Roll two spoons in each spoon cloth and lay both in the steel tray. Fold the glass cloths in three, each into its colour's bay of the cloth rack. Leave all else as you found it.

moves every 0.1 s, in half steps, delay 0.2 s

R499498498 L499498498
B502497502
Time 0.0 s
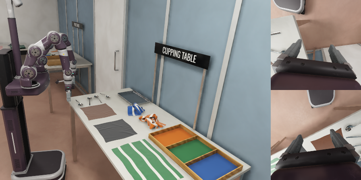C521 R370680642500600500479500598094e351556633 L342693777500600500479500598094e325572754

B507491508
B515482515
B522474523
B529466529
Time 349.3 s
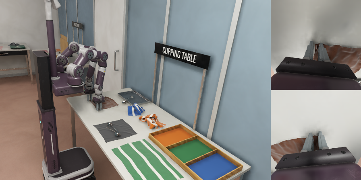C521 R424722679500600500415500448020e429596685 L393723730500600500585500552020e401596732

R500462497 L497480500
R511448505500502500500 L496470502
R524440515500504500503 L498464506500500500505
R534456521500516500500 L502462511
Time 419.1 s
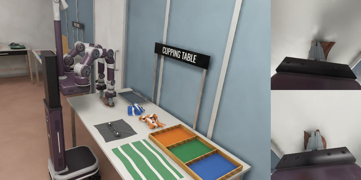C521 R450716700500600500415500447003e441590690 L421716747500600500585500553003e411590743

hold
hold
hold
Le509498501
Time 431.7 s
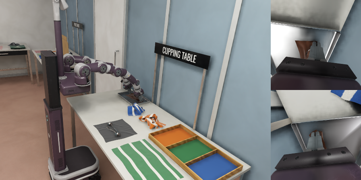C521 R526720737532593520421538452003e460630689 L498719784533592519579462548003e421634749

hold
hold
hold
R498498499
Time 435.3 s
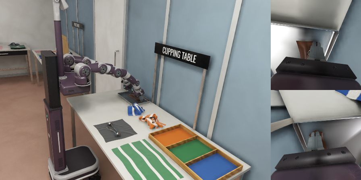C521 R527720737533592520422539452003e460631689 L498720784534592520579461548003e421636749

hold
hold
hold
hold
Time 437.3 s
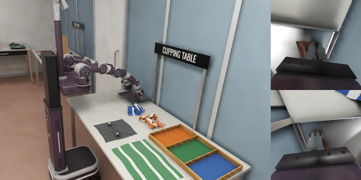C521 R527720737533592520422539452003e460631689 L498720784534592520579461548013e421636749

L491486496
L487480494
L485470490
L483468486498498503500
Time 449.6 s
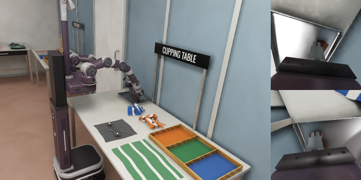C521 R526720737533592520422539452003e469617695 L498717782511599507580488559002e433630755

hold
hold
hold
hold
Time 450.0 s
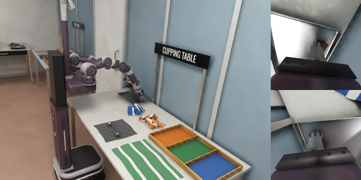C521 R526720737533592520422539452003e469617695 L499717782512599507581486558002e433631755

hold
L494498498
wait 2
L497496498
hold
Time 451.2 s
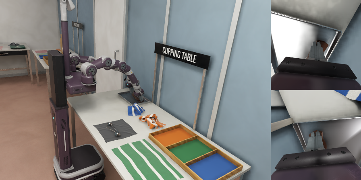C521 R527720737533592520422539452017e469617695 L499717783512599507581486558002e432636755

hold
hold
hold
hold
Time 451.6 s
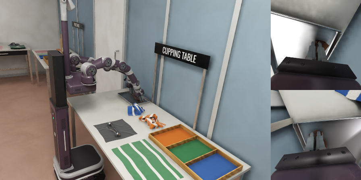C521 R527720737533592520421539452010e469617695 L500718783512599507581486558010e432637755

R497498500500500500505 L497494498502500497506
R496496499500500500506 L496490499503500495507
R493484495 L494476498503502495500
R489472492 L490464497503504495500
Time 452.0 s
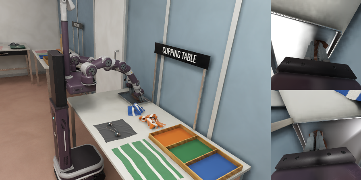C521 R527720737533592520421539452016e469616695 L500717783513599508580484557017e433630755

R478458487 L476454493502506497500
R464454482499500502503 L458452487500506500500
R451464475494500508500 L441466480498504503500
R443478470490500517500 L431482476496502509503
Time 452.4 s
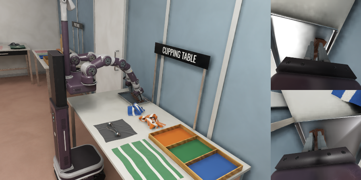C521 R523713735533592520422539452019e467606694 L496710782517598510582481554017e433610755

R441484466488500521500 L430490475495500511500
R439482465489500519500 L430490475495502511500
R436482462489500519500 L427488475495502511500
R436480462489500519505 L425486474495502511500
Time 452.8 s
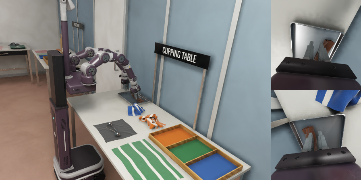C521 R511708728523596514418527450019e465596693 L482706776512599507583486553020e429597755

R438480463489500519500 L427488475493502510500
R438484463488500516500 L429488476493500510505
R444488468490500515500 L437490478496500509500
R452488474492500514500 L451492480497502508497
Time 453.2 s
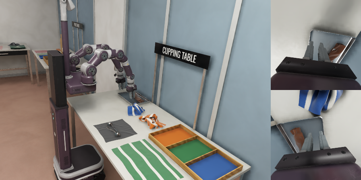C521 R498704719510599506415512448024e462588691 L466703771506600503585494553022e425588754

R463490479494500513500 L463494486
R474494484494500508503 L474496492497500505500
R486496492 L485498494
R494498498499500502496
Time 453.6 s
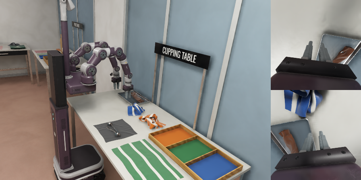C521 R489702714501600501414501448024e460585690 L456702767501600501585498552025e422584753

hold
hold
hold
hold
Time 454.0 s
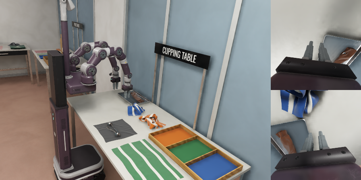C521 R488702713500600500415500448022e460585690 L455702767500600500585500552022e422584753

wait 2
L500498500
hold
L500500500
hold
L498498499
hold
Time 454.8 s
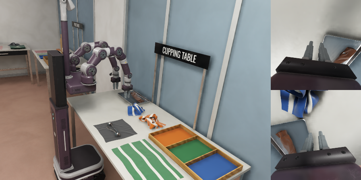C521 R488702713500600500415500448022e460585690 L455702767500600500585500552022e423584754

B499496500
B496490500
B492482500
B489475499
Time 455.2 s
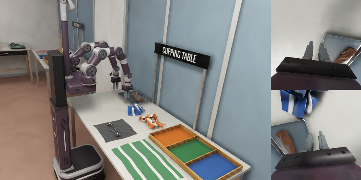C521 R488702712500600499415500448022e460585688 L456702766500600499585500552022e423584751

B486468499
B483462499
B481457499
B479451499
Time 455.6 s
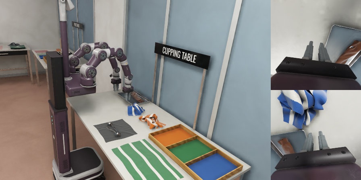C521 R490702696500600499414500448022e463585673 L458702750500600500585500552022e425584736

B477447499
B475443499
B473440499
B472438499
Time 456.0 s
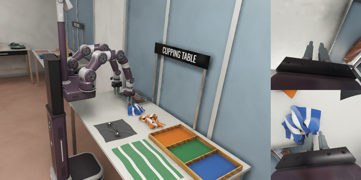C521 R494702671500600499414500449022e466585648 L462702725500600500586500552022e429584711

B472437499
B473436498
B473437498
B473439499
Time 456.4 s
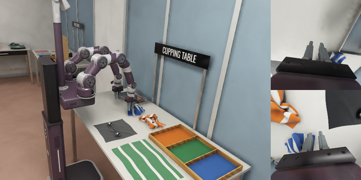C521 R499702640500600500414500449022e471585617 L467702694500600500586500551022e434584680

B474441499
B475443499
B477447499
B479452499
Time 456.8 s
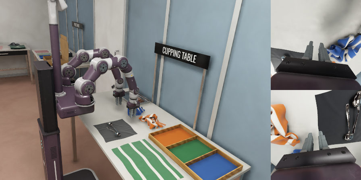C521 R503702610500600500414500449022e475585588 L471702664500600500586500551022e438584652

B481457499
B483463499
B486470499
B490476500
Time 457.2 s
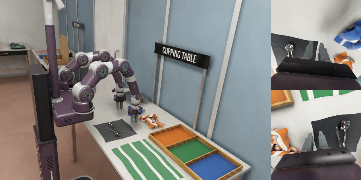C521 R506702589500600500414500450022e478585567 L475702643500600500586500551022e441584630

B493483500
B496490500
hold
hold
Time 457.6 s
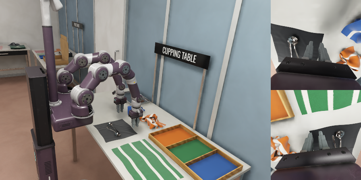C521 R507702580500600500414500450022e479585558 L476702634500600500586500551022e443584622

hold
hold
hold
hold
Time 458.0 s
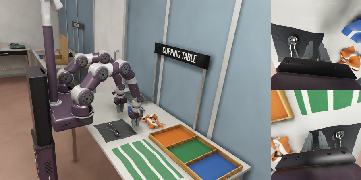C521 R507702581500600499414500450022e479585558 L476702635500600500586500551022e443584622

hold
hold
hold
hold
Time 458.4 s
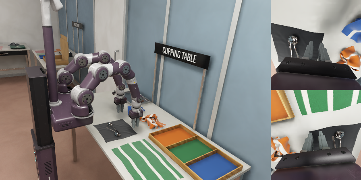C521 R507702580500600500414500450022e479585558 L476702635500600500586500551022e443584622

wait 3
R485500504500498500500 L487500498
R470504509500496500500 L472504498
R455508513500494500500 L460504499
R444510515500492500500 L451506498
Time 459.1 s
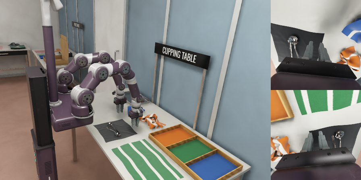C521 R505703581500600500414500449022e478585559 L474702634500600500586500551022e442583622

R440510517500492500500 L449506497
R438510516500492500500 L449506497
R438510516502492501500 L450506495
R440510517502492501503 L448506494
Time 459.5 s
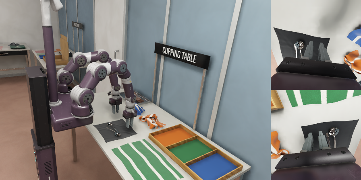C521 R493705585500600499417500444022e471585564 L464704634500600500586500551022e439581623

R437510518502492501500 L447504496500498500500
R435514517502492501496 L448506498
R440520517500492500500 L448508498
R447526514500492500500 L451508498
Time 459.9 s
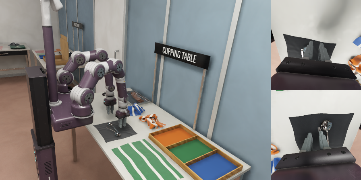C521 R479708589500600500421500439025e464586569 L452705633501600500586500552022e436580626

R460530509 L456508497
R472530505 L465508495
R482524502 L473504496
R488516499 L481500496
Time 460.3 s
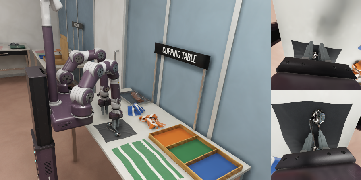C521 R469714591500600499424500436021e459591574 L442707633500600500586500552022e432581627

R494508498 L488500497
Le526498518
Le529498518
Le531496519
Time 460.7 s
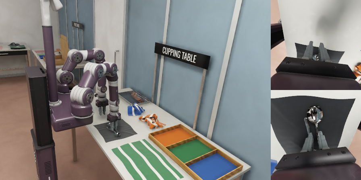C521 R467718592500600500424500436021e458593575 L439708633500600500586500552022e431582627

hold
L498498499500500500500
R499500497500500500503
R498504496500502500500
R496510495500504500496 L499498497
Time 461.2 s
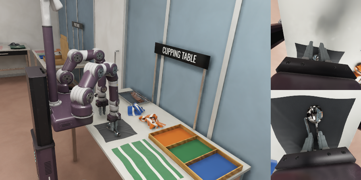C521 R467718592500600500424500436021e458593575 L439708633500600500586500552022e430582628

R495514494500504500500
R496514495
R497512498502502501500
R497510498
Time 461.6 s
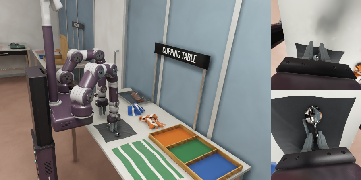C521 R466720591500600499422499437020e459596576 L439708633500600500586500552022e430581627

R498508499
R500504500
hold
hold
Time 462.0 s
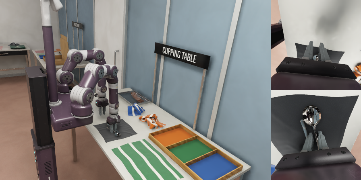C521 R466723591499600500421499438020e459598576 L439708633500600500586500552022e430581627

R499500497501500498490
hold
hold
hold
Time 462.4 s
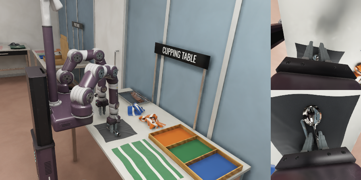C521 R466723591500600500421500438009e459598576 L439708633500600500586500552022e430581627

R498498499500500500495
R498498499500500500495
hold
hold
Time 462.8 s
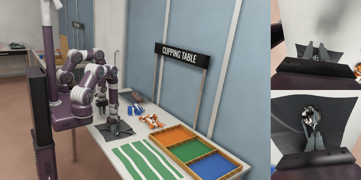C521 R466723591500600500421500438006e459598576 L439708633500600500586500552022e430582627

hold
hold
R498496499
R498492499
R495490504
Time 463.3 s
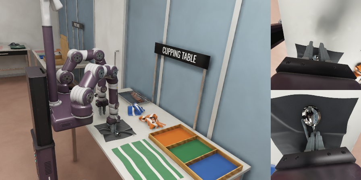C521 R466723591500600500421500438006e459597576 L439708633500600500586500552022e430581627

R493490507
R492492509500502500500
R492494509
R492498512500502500500
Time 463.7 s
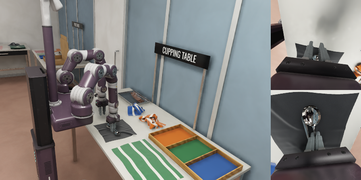C521 R465721593500600500421500439006e457596577 L439708633500600500586500552022e430581627

R492500512500502500500
R492502512500502500500
R493504510
R495506504
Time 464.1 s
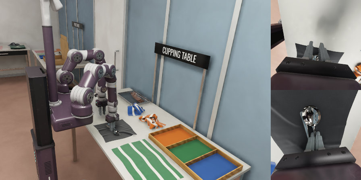C521 R463721596500600500420500440006e456597578 L439708633500600500586500552022e430581627

R497504501
R498502499
hold
hold
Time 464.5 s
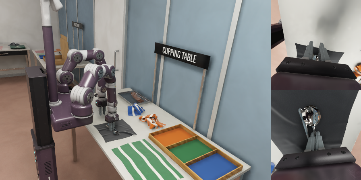C521 R463723597500600500420500440006e455598579 L439708633500600500586500552022e430581627

hold
R499498497500500500505
hold
hold
hold
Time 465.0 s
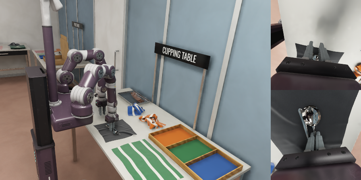C521 R463723596500600500420500440011e455598579 L439708633500600500586500552022e430581627

R500498500500500500504
R500496500
R499490497 L499498494500498500500
R499480497 L496500488
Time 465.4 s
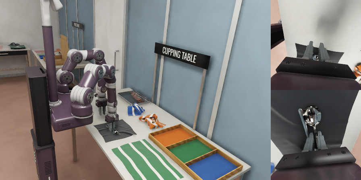C521 R463722597500600500420500440015e455598579 L439708633500600500586500552022e430582627

R501468496 L492502480500496500500
R498456492 L488504472500494500500
R496456481500504500503e500476493 L485504468500496500503e486506474
R496470463500508500500e503480495 L486504467500496500500e480508469
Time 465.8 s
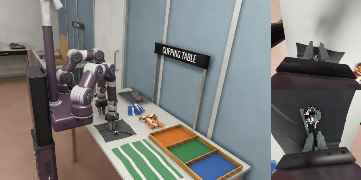C521 R463717596500600500420500440015e455592577 L438709630500600500584500554022e430582625

R495484451500510500500e508486496 L486504467500494500496e483506469
R493494447500510500500e508490498 L486504467500494500500e484506470
R490502447500510500500e509496501 L486504467500494500500e481506470
R490502447500510500500 L488506468500494500500e481508470
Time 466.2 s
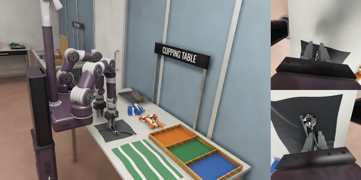C521 R462711588500600500417500445018e456586575 L435710622500600500582500557021e427584618

R490502447500510500500 L490508469500496500500
R491502446499508502504 L490510469
R490504447499508502500 L493512471500498500503
R489512449498508499500 L495516472
